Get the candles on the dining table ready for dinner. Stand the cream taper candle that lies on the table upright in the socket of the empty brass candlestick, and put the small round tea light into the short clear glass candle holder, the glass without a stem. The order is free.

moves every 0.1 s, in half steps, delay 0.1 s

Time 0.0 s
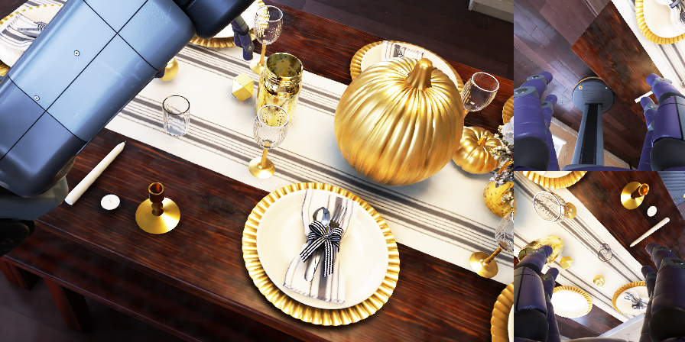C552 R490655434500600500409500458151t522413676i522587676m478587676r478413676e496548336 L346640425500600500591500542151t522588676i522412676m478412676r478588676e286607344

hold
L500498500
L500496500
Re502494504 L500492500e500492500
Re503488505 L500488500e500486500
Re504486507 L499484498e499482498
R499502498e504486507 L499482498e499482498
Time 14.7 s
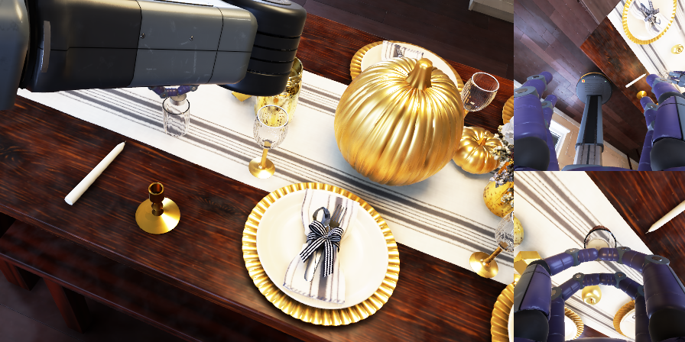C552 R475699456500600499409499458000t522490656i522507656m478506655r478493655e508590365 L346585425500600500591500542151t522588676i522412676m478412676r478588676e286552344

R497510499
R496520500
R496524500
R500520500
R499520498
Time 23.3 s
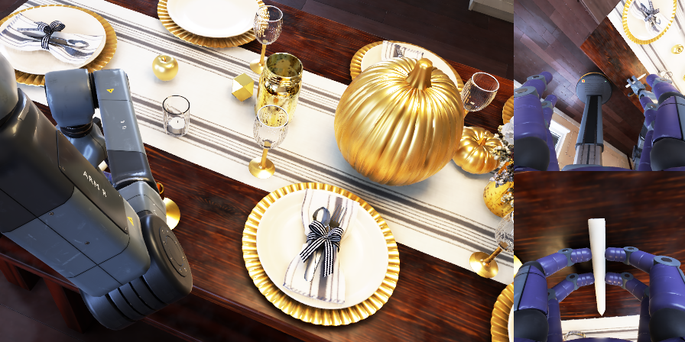C552 R435727407500600500410500544015t522482655i522516655m478516656r478484656e481637314 L345585425500600500591500542151t522588676i522412676m478412676r478588676e286552344

R501474502t500513492i500480488m500479487r500521487e536480517
R501464502i500481489e542476518
R498456501m500480489e532480512
R499462498500500500500
R500472500
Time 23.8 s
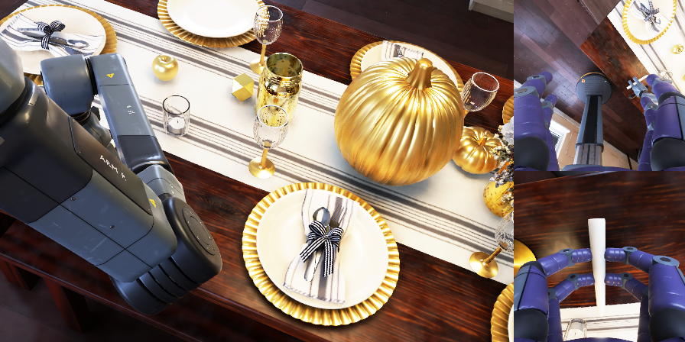C552 R435719408500600500410500544013t522483654i522515654m478515654r478485654e488632317 L346585425500600500591500542151t522588676i522412676m478412676r478588676e286552344

R499484498
hold
hold
hold
R504486498503496505500
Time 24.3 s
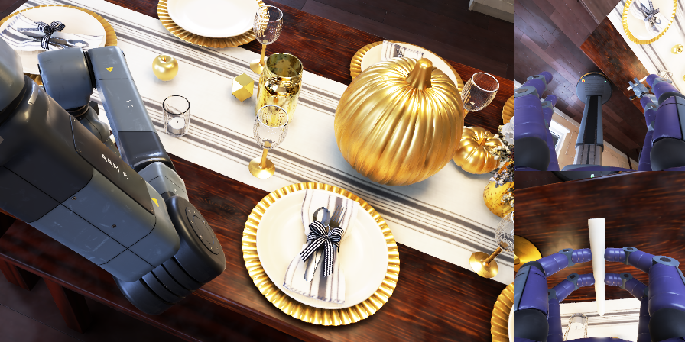C552 R435716407500600500410500544013t522483654i522515654m478515654r478485654e490631317 L346585425500600500591500542151t522588676i522412676m478412676r478588676e286552344

R507472496508490510500
R513460495512482514500
R518454490516476521500
R519448489521470525500
R521444488527466529500
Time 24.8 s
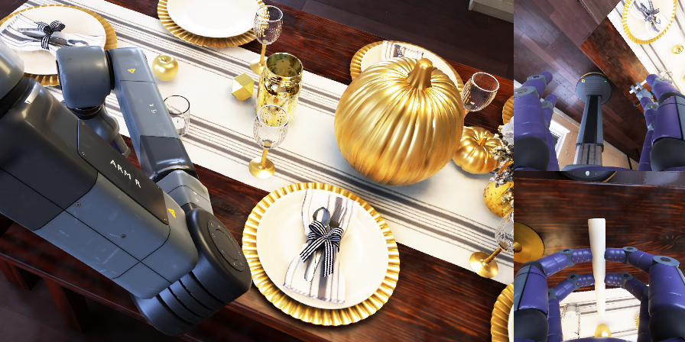C552 R438707406486599509406484528013t522483654i522515654m478515654r478485654e497625309 L345585425500600500591500542151t522588676i522412676m478412676r478588676e286552344

R521442488530464529500
R523444488533464527500
R524450489537466526500
R524456489537470526500
R526464488538472523500e471486427
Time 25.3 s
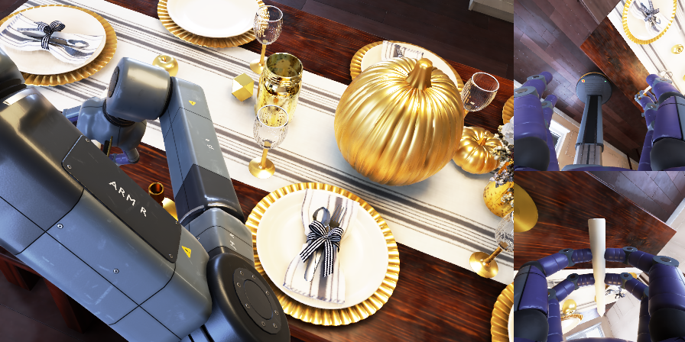C552 R443691404456586527410458487013t522483654i522515654m478515654r478485654e504611289 L345585425500600500591500542151t522588676i522412676m478412676r478588676e286552344

R526468490541474521500
R526472488543474520500
R526476486543476520500
R526480486546478521500
R528484485549480519500
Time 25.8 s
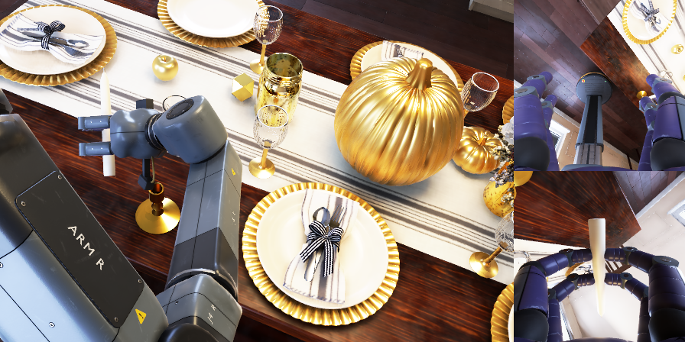C552 R449682401433562541427455449013t522483654i522515654m478515654r478485654e494611272 L346585425500600500591500542151t522588676i522412676m478412676r478588676e286552344

R530488484551482518500
R533490484553484517500e438544500
R538494482553486517500e445544512
R543498479553488517500e460542522
R548502476549492514500
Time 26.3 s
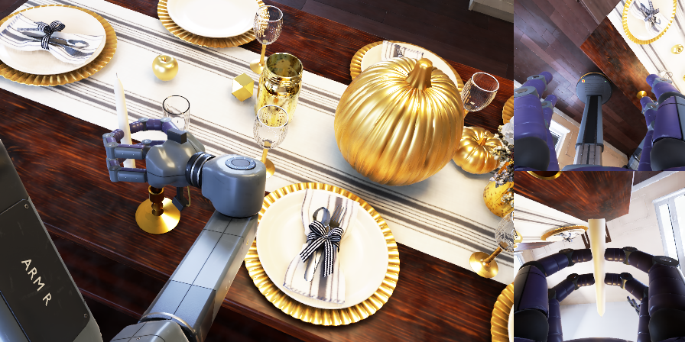C552 R459677396418526551443477421013t522483654i522515654m478515654r478485654e478621269 L345585425500600500591500542151t522588676i522412676m478412676r478588676e286552344

R550506475545496512500
R543510479535496510500
R533516484524498507500
R519522489514500504500
R508526493
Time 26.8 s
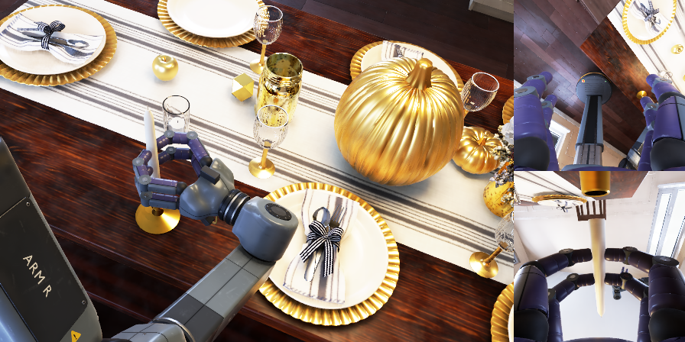C552 R470679391415501553447500415013t522483654i522515654m478515654r478485654e474628277 L346585425500600500591500542151t522588676i522412676m478412676r478588676e286552344

R502518499
hold
R499502498
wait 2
R498502501
R497506499
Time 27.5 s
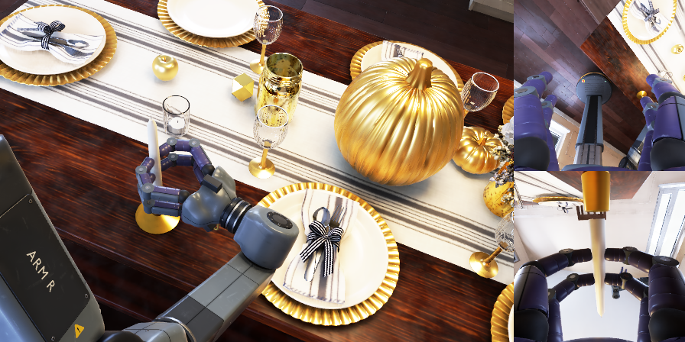C552 R471683390415500553447500415013t522483654i522515654m478515654r478485654e474630280 L346585425500600500591500542151t522588676i522412676m478412676r478588676e286552344

R497510499
R499510498
R500510500
R500510500
R500510500
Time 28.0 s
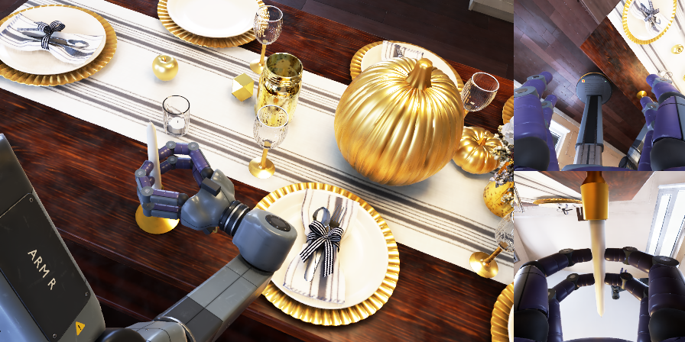C552 R471685390415500553447500415013t522483654i522515654m478515654r478485654e474630281 L346585425500600500591500542151t522588676i522412676m478412676r478588676e286552344

R500510500
R500510500
R500510500
R500510500
R499512498
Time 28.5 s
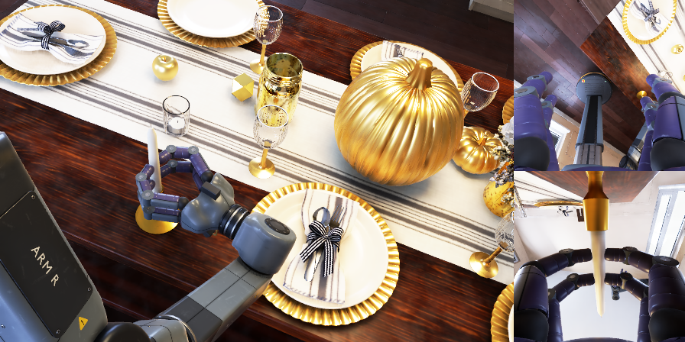C552 R471688390415500553447500415013t522483654i522515654m478515654r478485654e474631282 L346585425500600500591500542151t522588676i522412676m478412676r478588676e286552344

R499512498
R500510500
R500510500
R500510500
R500510500
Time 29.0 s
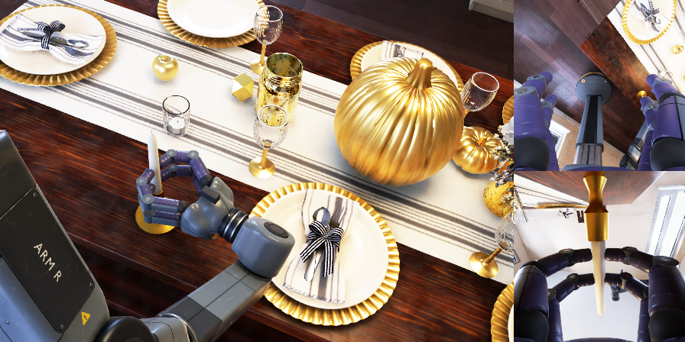C552 R471691390415500553447500415013t522483654i522515654m478515654r478485654e475632284 L345585425500600500591500542151t522588676i522412676m478412676r478588676e286552344

R499500498
hold
hold
hold
R500500500
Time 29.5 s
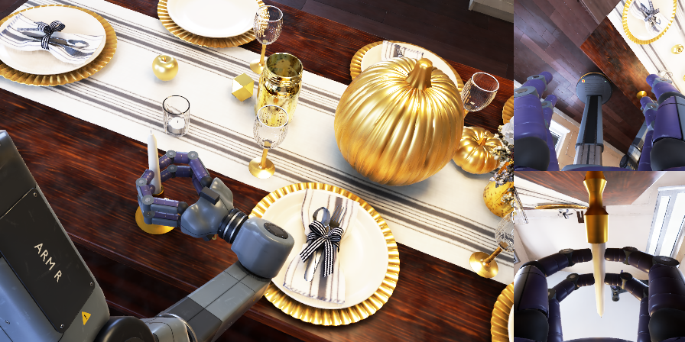C552 R471691390415500553447500415013t522483654i522515654m478515654r478484654e475632284 L346585425500600500591500542151t522588676i522412676m478412676r478588676e286552344

hold
Rt500509495i500486493m500486493r500515492
Rt500503498i500495498m500495498r500505498
Rt500499500i500501500m500501500r500499500
Rt500498500i500502500m500502500r500498500
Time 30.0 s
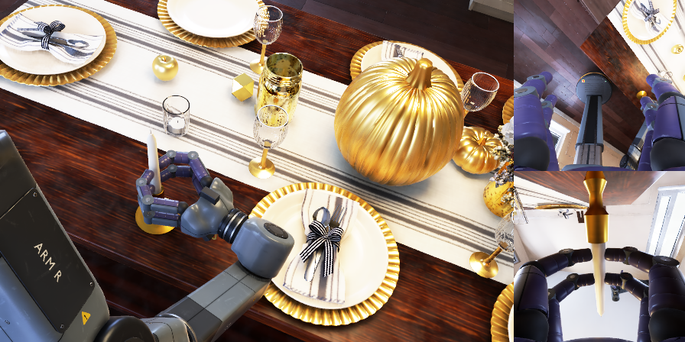C552 R471691390415500553447500415014t522483655i522515654m478515655r478484655e475632284 L345585425500600500591500542151t522588676i522412676m478412676r478588676e286552344

Rt500497500i500502500m500502500r500498500
Rt500496500i500504500m500504500r500496500
Rt500492501i500509500m500510500r500491500
Rt500494501i500508501m500508501
Rr500495501
